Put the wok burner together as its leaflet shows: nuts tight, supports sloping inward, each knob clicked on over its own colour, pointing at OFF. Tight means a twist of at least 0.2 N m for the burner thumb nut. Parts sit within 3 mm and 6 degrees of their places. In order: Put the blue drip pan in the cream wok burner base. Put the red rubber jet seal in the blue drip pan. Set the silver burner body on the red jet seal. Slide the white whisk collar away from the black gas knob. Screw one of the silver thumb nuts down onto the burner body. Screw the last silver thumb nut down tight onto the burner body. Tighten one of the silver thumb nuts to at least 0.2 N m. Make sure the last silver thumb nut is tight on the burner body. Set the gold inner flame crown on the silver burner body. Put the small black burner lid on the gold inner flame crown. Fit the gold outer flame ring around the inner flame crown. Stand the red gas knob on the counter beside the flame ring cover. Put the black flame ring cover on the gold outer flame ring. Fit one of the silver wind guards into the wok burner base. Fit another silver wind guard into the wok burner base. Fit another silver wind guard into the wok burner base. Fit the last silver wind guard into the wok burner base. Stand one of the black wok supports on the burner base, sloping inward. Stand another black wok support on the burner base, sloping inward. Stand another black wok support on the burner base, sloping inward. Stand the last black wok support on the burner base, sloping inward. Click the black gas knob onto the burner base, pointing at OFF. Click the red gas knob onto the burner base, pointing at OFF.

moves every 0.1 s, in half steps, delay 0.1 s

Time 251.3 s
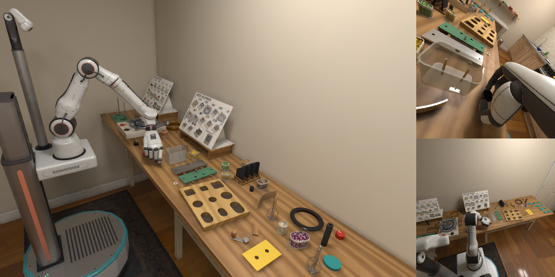C525 R429687560501600498535498406019t524538654i524595656m509562597r486557586l470557578e342553564

Rt500503499i500497499r499502498
Rm500501499r499502498l500500499
Rt500504499i500496499m500501498r499501497l500501498
Ri501496499m500501497r500501497l500501498
R500502498m500501496r500501497l500501498
R500476500t501504499i501495499r500502498l500501498
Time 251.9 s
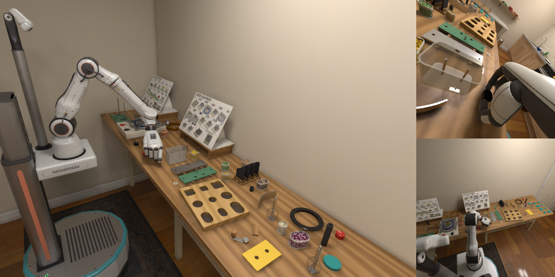C525 R429687560501600498535498406019t524539654i524594656m509563592r486559582l469559574e342553564

R498448502r500502498
R496422501
R497404507500498500500
R490404524500492502500
R482416544500484502500
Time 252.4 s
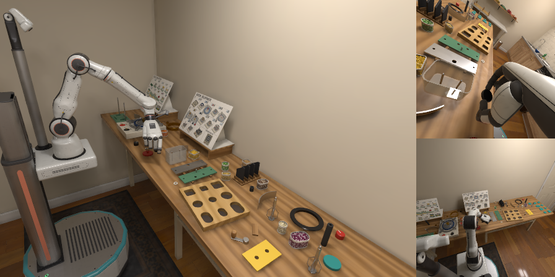C525 R429668561501600498536498407019t524539654i524594657m509564590r486561580l469559572e333549561

R472446566500476500500
R465476584500472500500
R460494593500468502500
R458506593500466502500
R457512597500466502500
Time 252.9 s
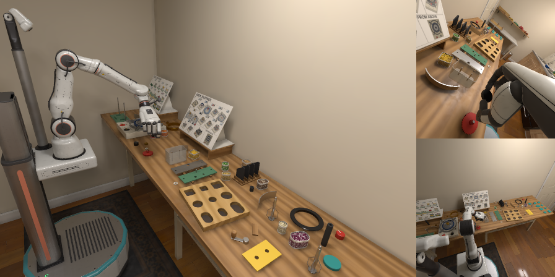C525 R421655582502600497558497419019t524539654i524594657m509564590r486561580l469559572e319544559

R457514597502466502500
R459514597502466502500
R461512595502466502500
R461510597504466501500
R461510597504466501500
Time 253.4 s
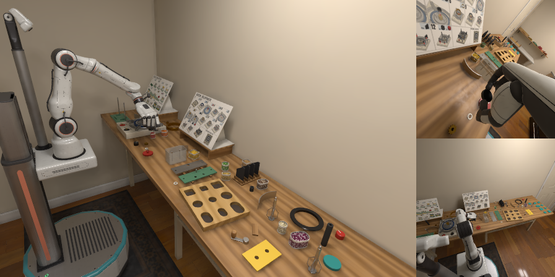C525 R410655608502600497580496441019t524539654i524594657m509564590r486561580l469559572e314544561

R461512597502466502500
R461514595502466502500
R461514597503466504500
R461512595505466503500
R461510599504466501500
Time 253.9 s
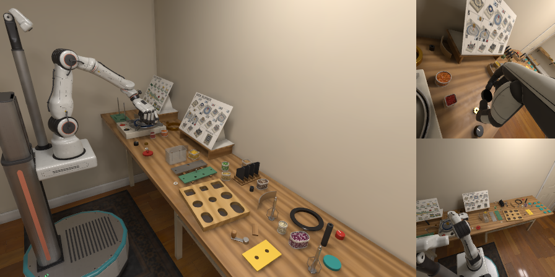C525 R399656635502600498595497469019t524539654i524594657m509564590r486561580l469559572e313544566

R461508599502466502500
R459508599502466502500
R459510597504466501500
R459508595504466501500
R460508593502466502500
